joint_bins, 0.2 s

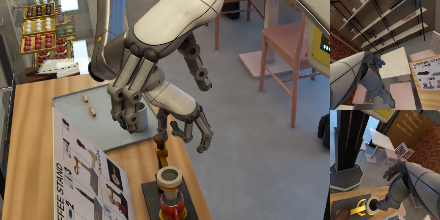R joints 83 65 -97 106 -49 54 94, 477 -142 248, 3 0 -100, -49 87 -2, 72, tips 11 7 134, 26 95 136, 7 95 135, -11 43 71. L joints 88 43 -43 106 66 -109 69, 663 94 566, 0 0 -100, -100 0 0, 104, tips 9 10 133, 25 -112 135, 7 -113 135, -11 -113 131. Torso joints 892. Base. Camera 921 519 899, -42 -69 -58, -83 56 -7

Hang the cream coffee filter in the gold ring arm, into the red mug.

132 131 129 135 128 128 134 178 128 128 128 128 128 128 128 128 128 128 128 128 128 128 128 128 128 128 128 255 128 128 128 128 128 128 128 128 128 128 128 128 128 128 128 128
